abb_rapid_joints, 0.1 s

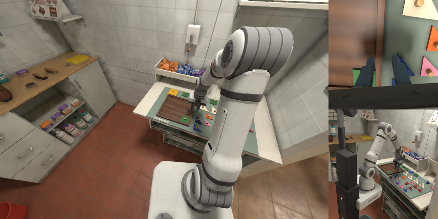R joints 3 23 117 1 40 7, 516 -20 73, 0 1 -100, -18 -98 -1, 29. Torso joints 455. Base. Camera 1 156 662, 64 5 -76, 8 -100 0
MoveAbsJ [2.7,23.2,117.3,0.5,39.6,7.2], vmax, fine, tool0;
g_MoveTo 29.4;
Set_torso [455.0];
Set_base [0.0,0.0,0.0];

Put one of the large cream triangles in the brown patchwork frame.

MoveAbsJ [7.4,28.5,109.0,0.0,42.6,-4.0], vmax, fine, tool0;
